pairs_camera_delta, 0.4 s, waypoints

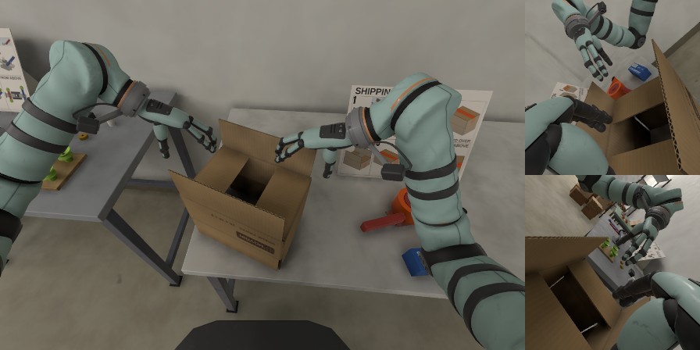R 79 -19 439, -20 53 82, -94 -34 -1, 81, tips 13 -11 103, 18 89 104, 4 90 105. L -152 -50 461, 15 67 72, -99 13 9, 81, tips 13 11 103, 18 -89 104, 3 -89 105. Base. Head 0 45. Camera 620, 0 -64 -77

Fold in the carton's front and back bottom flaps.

R: position x=-35 y=-97 z=+48 rotation rx=-2.8 ry=+14.3 rz=+4.1 thumb thumb_x=+0 thumb_y=+0 thumb_z=+1 index index_x=+0 index_y=-1 index_z=+0 middle middle_x=+0 middle_y=-1 middle_z=+0 | L: position x=+29 y=+58 z=-76 rotation rx=+16.1 ry=+10.6 rz=+15.7 thumb thumb_x=+0 thumb_y=+0 thumb_z=+0 index index_x=+0 index_y=+0 index_z=+0 middle middle_x=-1 middle_y=+0 middle_z=+0 | base forward=+0 left=+0 turn_left=+0.0
